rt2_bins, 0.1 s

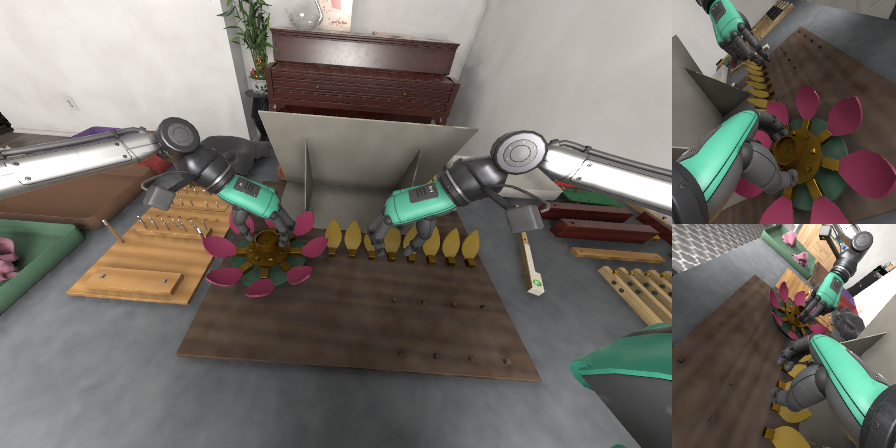R 384 -225 116, 0 0 -100, 40 91 0, 33, tips 15 23 125, 24 71 126, 6 71 125, -10 40 66, -21 40 59. L 503 2 76, 0 0 -100, 29 96 0, 51, tips 12 -15 124, 23 -82 125, 7 -80 125, -10 -42 57, -22 -40 52. Base. Camera 172 -27 431, 67 -25 -70, -29 -95 6

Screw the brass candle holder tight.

0 128 128 128 128 128 128 166 128 128 128 128 128 128 128 128 128 128 128 128 128 128 128 128 128 128 128 128 128 104 129 129 127 128 130 128 128 129 128 128 128 128 127 127 128 128 128 128
